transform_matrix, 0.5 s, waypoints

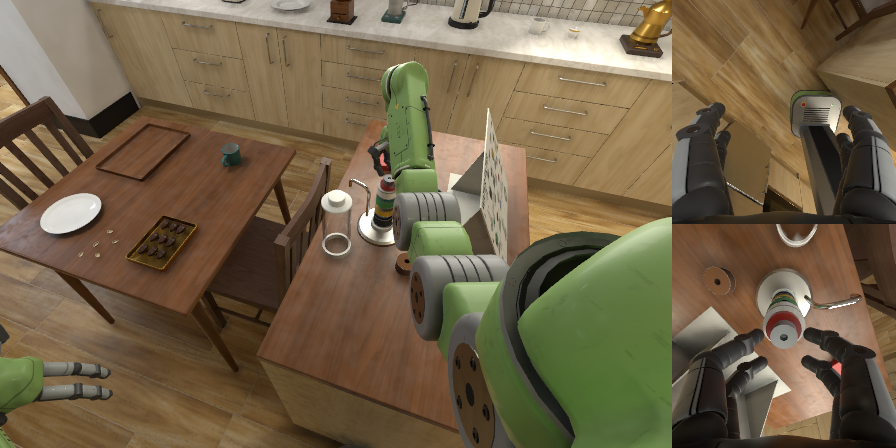R 613 -484 206, 1 -7 -100, 98 20 0, 43, tips 18 -29 147, 18 30 146, -18 29 146, -18 -29 146. L 416 307 201, 0 0 -100, 0 -100 0, 126, tips 18 74 147, 18 -74 147, -18 -74 147, -18 74 147. Base. Head -28 50. Camera 102 -37 793, 57 -30 -77, -47 -88 0
right matrix: -0.198 0.980 0.010 0.613 0.978 0.198 -0.070 -0.484 -0.070 -0.004 -0.998 0.206; gripper: 0.043; thumb: 0.018 -0.029 0.147; index: 0.018 0.030 0.146; middle: -0.018 0.029 0.146; ring: -0.018 -0.029 0.146
left matrix: 1.000 -0.001 -0.001 0.416 -0.001 -1.000 0.002 0.307 -0.001 -0.002 -1.000 0.201; gripper: 0.126; thumb: 0.018 0.074 0.147; index: 0.018 -0.074 0.147; middle: -0.018 -0.074 0.147; ring: -0.018 0.074 0.147
base: 0.000 0.000 0.000
head: -0.489 0.871

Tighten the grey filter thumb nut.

right matrix: -0.959 0.276 0.062 0.626 0.275 0.961 -0.023 -0.472 -0.066 -0.005 -0.998 0.205; gripper: 0.044; thumb: 0.018 -0.030 0.147; index: 0.018 0.031 0.146; middle: -0.018 0.028 0.146; ring: -0.018 -0.030 0.147
left matrix: 1.000 -0.001 -0.001 0.416 -0.001 -1.000 0.001 0.307 -0.001 -0.001 -1.000 0.202
head: -0.487 0.871
